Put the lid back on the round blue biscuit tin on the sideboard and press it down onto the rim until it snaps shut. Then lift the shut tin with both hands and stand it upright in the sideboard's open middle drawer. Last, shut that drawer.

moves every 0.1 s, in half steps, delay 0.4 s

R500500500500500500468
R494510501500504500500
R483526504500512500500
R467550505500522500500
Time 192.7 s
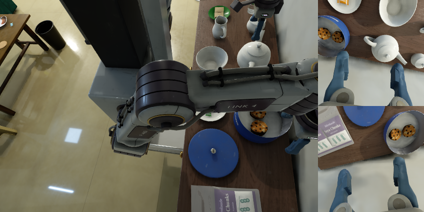C563 R564617286500600500515500599072e496561286 L565623378500600500515500599072e502556396

R452574509500532500500
R440592510500540500500
R434600513500544500500
R430604512500546500500
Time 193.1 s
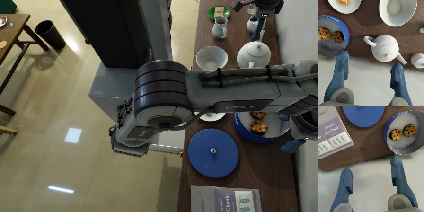C563 R562620286500600500519500598060e495560285 L565623378500600500515500599072e502556396

R428606512500548500500
R430608512500548500500
R430608512500548500500
R434610513502548500500
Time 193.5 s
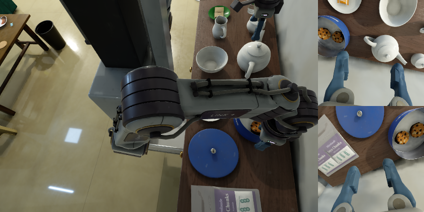C563 R553635288500600500541500591040e491559282 L565623378500600500515500599072e502556396

R440610512502548500500
R446612510502546500500
R452614509500546500500
R463606507500542500500
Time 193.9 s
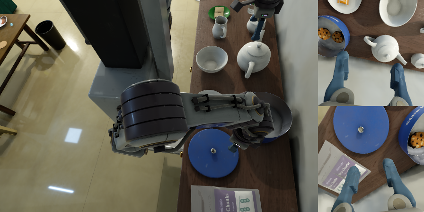C563 R541653290500600499565500576040e492560277 L565623378500600500515500599072e502556396

R473590504500534500500
R484562502500524500500
hold
R496512501
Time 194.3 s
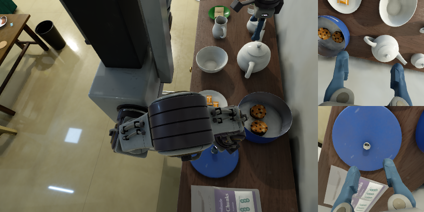C563 R532673292500600500583500556040e501565275 L565623378500600500515500599072e502556396

hold
hold
hold
R500524498500500500503
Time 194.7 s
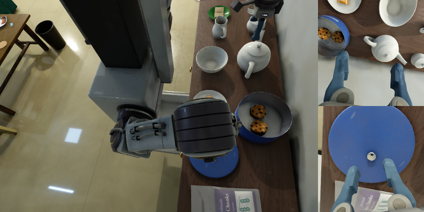C563 R530683292500600500590500544040e510572276 L565623378500600500515500599072e502556396

R500546498500500500503
R500556498500500500503
R500550500500500498495
R500540500
R500532500
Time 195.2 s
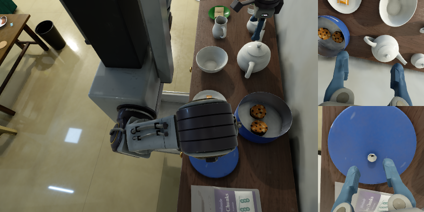C563 R529685292500600500590500544041e511573276 L565623378500600500515500599072e502556396

R500526500500500500500
R500520500
R500514500
hold
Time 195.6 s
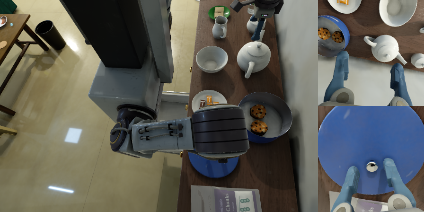C563 R529693292500600500590500544039e517579277 L565623378500600500515500599072e502556396

hold
hold
R500506500500500500490
R500506500500500500490
R500506500500500500490
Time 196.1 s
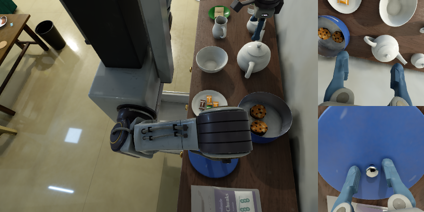C563 R529696292500600500590500544038e520582277 L565623378500600500515500599072e502556396

hold
R498506500500500500490
R498506500500500500490
R498506500500500500490
R498506500500500500490
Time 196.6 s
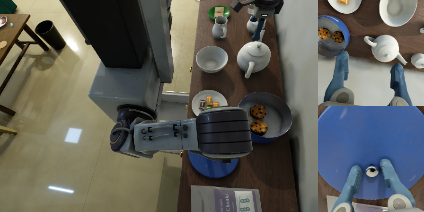C563 R530696292500600500590500544029e519582277 L565623378500600500515500599072e502556396

R500506500500500500490
R498506500500500500490
R498506500500500500491
R498506500500500500491
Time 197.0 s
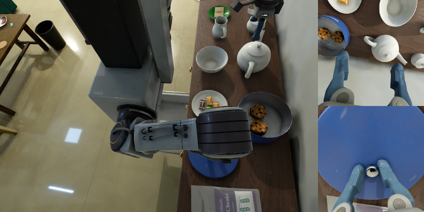C563 R529696292500600500590500544021e520582277 L565623378500600500515500599072e502556396

R498502500500502500491
R498486500500504500500
R500464502500510500500
R504430503500516500500
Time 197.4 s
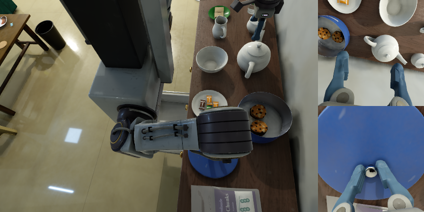C563 R530696292500600500590500544017e520582277 L565623378500600500515500599072e502556396

R508402503500522500500
R515386508500526500500
R526384516500530502500
R552404534500532502500
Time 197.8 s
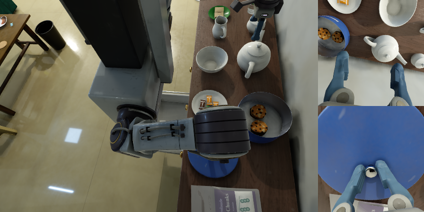C563 R529692292500600500591500541017e518581277 L565623378500600500515500599072e502556396

R578432550500534502500
R596462562500532500500
R605482568500530500500
R609494570502528498500
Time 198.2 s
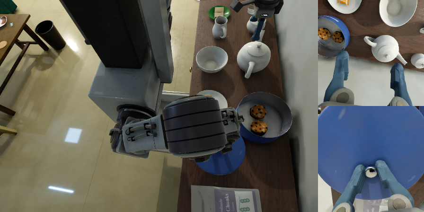C563 R532674294500600500596500527016e506568275 L565623378500600500515500599072e502556396

R611498570502528498500
R611500570500528498500
R611502572500528498500
R605508570500524498500
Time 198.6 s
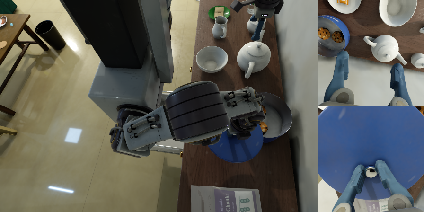C563 R548668303499600499600501509016e508569281 L565623378500600500515500599072e502556396

R598516564501520496500
R579522552501514496500
R557524538
R533516523500502498500
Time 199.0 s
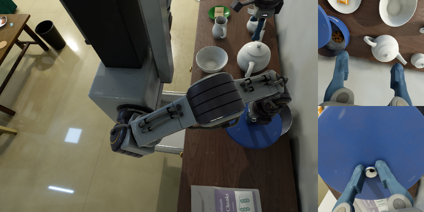C563 R566668315499600500600501492016e517578291 L565623378500600500515500599072e502556396

R517508510
hold
hold
hold
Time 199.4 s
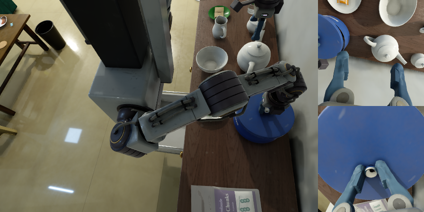C563 R578671323499600500599501485016e524591301 L565623378500600500515500599072e502556396

R500502500
R502504500
R502508500
R502510500
R502512500
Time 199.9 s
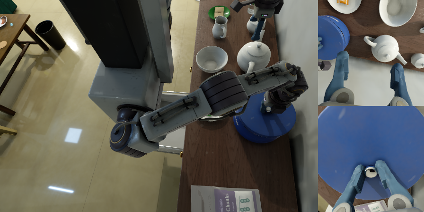C563 R580672324500600500599500485016e524594302 L565623378500600500515500599072e502556396

R502512500
R502514500
R500514500
R500512500
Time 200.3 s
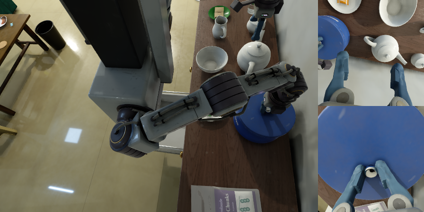C563 R580673324500600500599500485016e525595303 L565623378500600500515500599072e502556396

R500512498
R500512498
R500512500
R500512500
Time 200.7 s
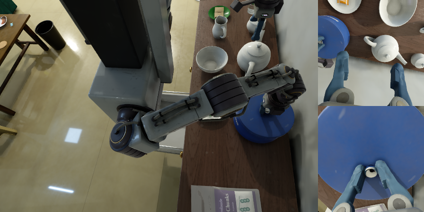C563 R581676325500600500599500485016e525596303 L565623378500600500515500599072e502556396

R502512500
R500514500
R500518500
R500520498
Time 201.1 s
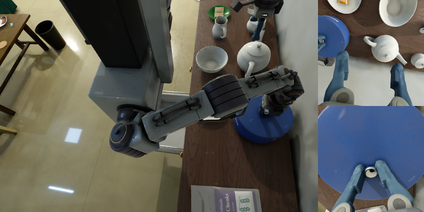C563 R581678324500600500599500485016e526597303 L565623378500600500515500599072e502556396

R500498500
hold
hold
hold
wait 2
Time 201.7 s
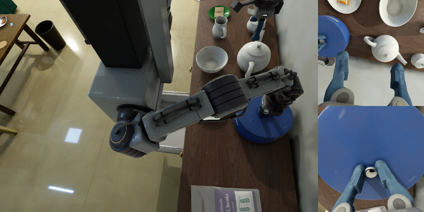C563 R581678325500600500599500485016e526598303 L565623378500600500515500599072e502556396

R502500498500500500540 L507514491498482502500
R502500498500500500540 L517530482495462505500
R502500498500500500540 L526546471495440509500
R502500498500500500540 L533556464492426511500
R500502500500500500540 L538562459492418511500
R496500499502500500538 L536564459490416511500
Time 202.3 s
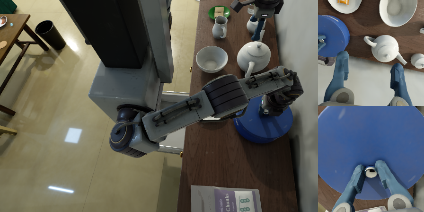C563 R581678325500600500599500485016e526598303 L565624378500600500513500599072e503556396

R493488489506500501500 L536566459490414511500
R494474471512500500500 L538566459490414511500
R491476436519500497500 L538566457490414511500
R485488405523500495500 L538566457490414511500
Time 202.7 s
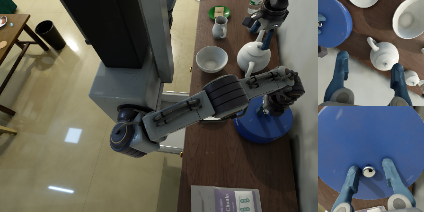C563 R581678324500600500599500485044e526598303 L570632372495600495475503597072e513561397

R480500386527500496500 L536566459490414511500
R478506386527500498500 L534568462490414511500
R482506402523500497500 L529572466491424509500
R486506425516500498500 L525578467493438507500
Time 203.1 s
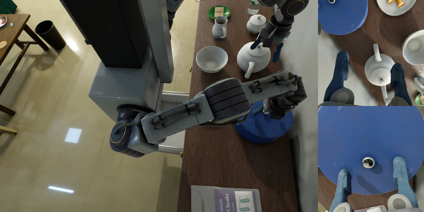C563 R580675320501600505599500485072e525593296 L577643365492599487432504573072e525569399

R492502456 L518590470495460503500
L514598472
L507594479498492500500
L502578484
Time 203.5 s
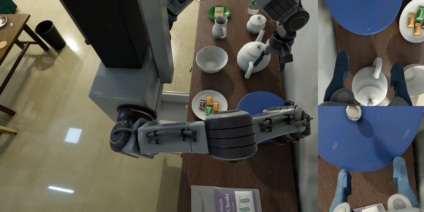C563 R577675302503598520599500485072e523589276 L582655359494598479405501533072e534578400

L501548490
R500500500 L501524496
hold
hold
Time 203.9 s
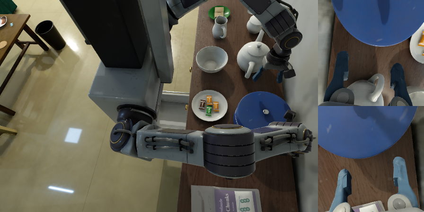C563 R576676296504597524599500485072e522588271 L585670354495597476401499516072e541588398

L500500500
hold
R500512500 L500510498
R500532502 L500532498
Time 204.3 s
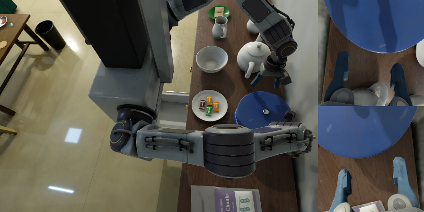C563 R576676296504597524599500485072e522588271 L585676353496597476401500515072e543592397

R501560506 L499558496
R501584508 L499582494
R503588510 L499586492
R502576512 L497574490
R502552516 L496550485
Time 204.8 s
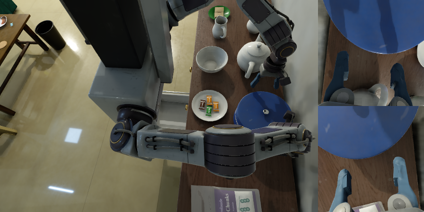C563 R576677296504597524599500485072e522589271 L585678353496597476401500515072e543593397

R503528521 L497528479
R503512521 L497512481
hold
hold
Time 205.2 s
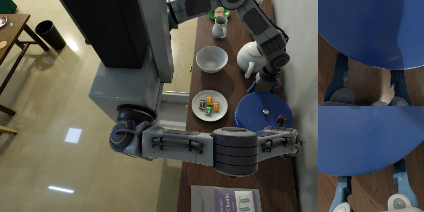C563 R576691298503597524599501485072e527599272 L585691351496597476401499515072e546601394

hold
R502500512 L497500490
R504498517 L498498486
R502486516 L496486483
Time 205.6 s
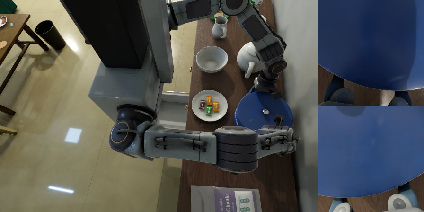C563 R577694300503597523599500485072e528601274 L584694349496597476401500515072e547604392

R501470518 L496470483
R501442518 L496442483
R499420518 L494420483
R491402519 L486402486
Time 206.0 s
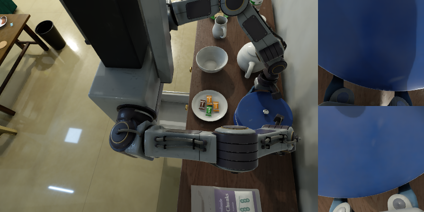C563 R577694300503597523599500485072e528601274 L584694349496597477401500516072e547604392

R477396521 L471396488
R454408524 L449408491
R431430529 L426430495
R413458530e451438479 L407456499
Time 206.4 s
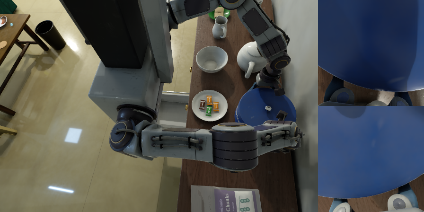C563 R576685300503598522599500485072e526596274 L584685349496597478401500516072e545599393

R402476533 L397476501
R398488532 L393488501
R396494534 L391494501
R394496533 L391496501
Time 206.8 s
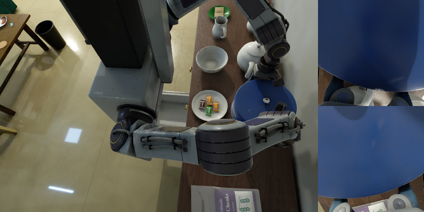C563 R568671302504598522599500485072e519583271 L576672350497597478401500515072e540587399

R396496534 L391498503
R398496532 L395496501
R407496531 L401496500
R421498529 L417496498
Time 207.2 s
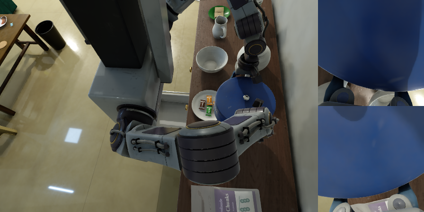C563 R551670304504598522599499485072e511575268 L558670353497597478401500515072e535581407

R440498526 L436496495
R465496521 L459496492
hold
hold
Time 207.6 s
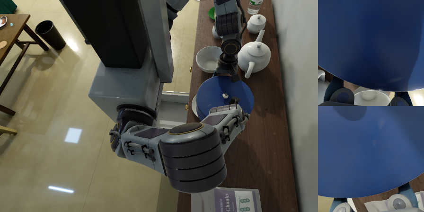C563 R534670307504598522599499485072e505571265 L542670356497597478401500515072e531578412

hold
L498498486
hold
hold
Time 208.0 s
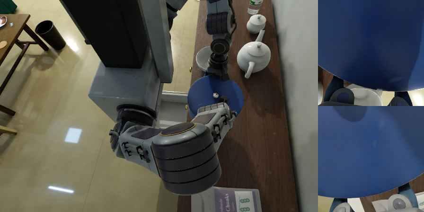C563 R528670308504598522599500485072e503569264 L535670357496597478401500515072e530576414

B499501500
B497501500
B495502500
B494502500
B493503500
B493503500
B492503500
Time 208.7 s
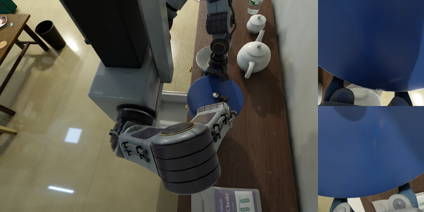C563 R527670308503598522599500485072e502569265 L535670357496597478401500515072e529576414

B491503501
B490504501
B490504500
B491504500
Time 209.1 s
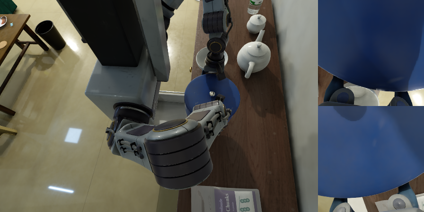C563 R524670310503598522599500485072e499569266 L532670359496597478401500515072e527576416

B491504500
B492504500
B492503500
B493502500
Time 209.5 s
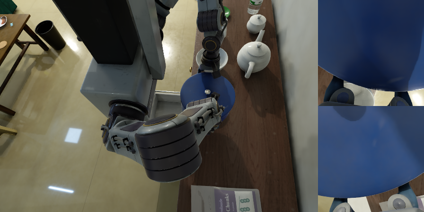C563 R521670313503598522599500485072e496569269 L528670361496597478401500515072e523576418

B495502500
B496502500
B497502500
hold
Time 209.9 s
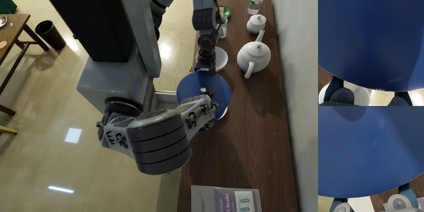C563 R518670314503598522599500485072e492569271 L525670363496597478401500515072e519576420

hold
B499500500
B497501500
B496501501
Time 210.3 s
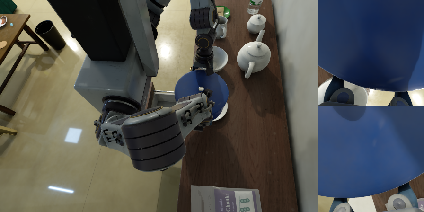C563 R515670316503598522599500485072e491569272 L523670365496597478401500515072e518576421

B495502501
B495502500
B494503500
B493503500
